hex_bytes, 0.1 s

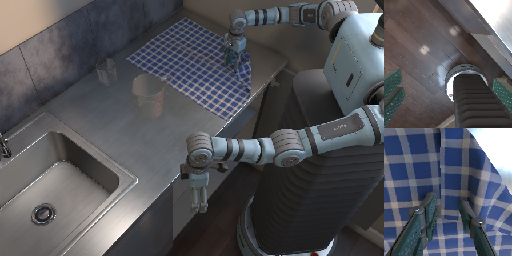R 223 1155 1296, 3 100 2, 73 -1 -69, 34. L 51 1036 581, 0 100 0, -12 0 99, 120. Camera 2090, 3 78 62, 100 -4 0

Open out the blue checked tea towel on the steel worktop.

7FE7FC817800800800B75800800800800800800000
